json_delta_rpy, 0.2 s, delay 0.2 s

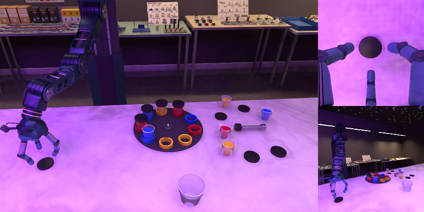R 686 -190 57, 0 0 -100, -83 55 0, 72, tips 0 -45 152, 38 22 152, -39 22 153. Base. Camera 1371 156 671, -83 11 -54, 13 99 0

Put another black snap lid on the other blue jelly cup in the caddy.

{"arm": {"position": {"x": 1.5, "y": 1.2, "z": -16.8}, "grip": 0.44, "thumb": {"thumb_x": 0.0, "thumb_y": 3.0, "thumb_z": 0.0}, "index": {"index_x": -3.8, "index_y": -1.9, "index_z": -1.7}, "middle": {"middle_x": 3.0, "middle_y": -1.0, "middle_z": -1.0}}}
